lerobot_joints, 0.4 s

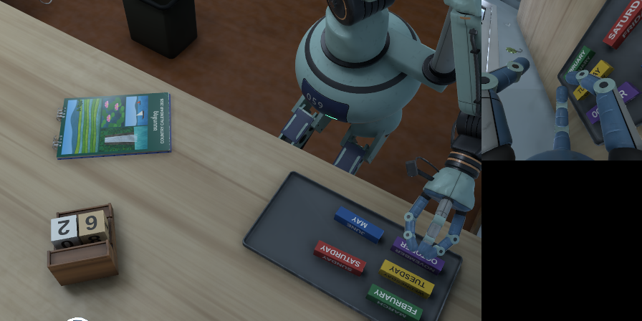R joints -68 29 124 70 -60 152, 327 414 116, 86 15 -49, -48 -8 -87, 42, tips 0 -56 147, 13 8 147, -13 8 147. Torso joints 155. Base. Camera 849 446 967, -43 -39 -82, -67 75 0
{"j1.pos": -68.3, "j2.pos": 28.9, "j3.pos": 124.5, "j4.pos": 69.9, "j5.pos": -60.2, "j6.pos": 151.8, "grip.pos": 29, "thumb_x.pos": 0.0, "thumb_y.pos": -56.2, "thumb_z.pos": 146.6, "index_x.pos": 13.3, "index_y.pos": 7.8, "index_z.pos": 146.9, "middle_x.pos": -12.9, "middle_y.pos": 8.0, "middle_z.pos": 146.8, "t1.pos": 155.0, "forward.pos": 0.0, "left.pos": 0.0, "turn_left.pos": 0.0}

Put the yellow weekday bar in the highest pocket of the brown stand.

{"j1.pos": -67.2, "j2.pos": 33.0, "j3.pos": 122.4, "j4.pos": 67.9, "j5.pos": -60.6, "j6.pos": 153.8, "grip.pos": 29, "thumb_x.pos": 0.0, "thumb_y.pos": -56.9, "thumb_z.pos": 146.8, "index_x.pos": 12.9, "index_y.pos": 8.2, "index_z.pos": 146.4, "middle_x.pos": -12.8, "middle_y.pos": 7.9, "middle_z.pos": 146.9, "t1.pos": 155.0, "forward.pos": -0.1, "left.pos": 0.0, "turn_left.pos": 0.0}
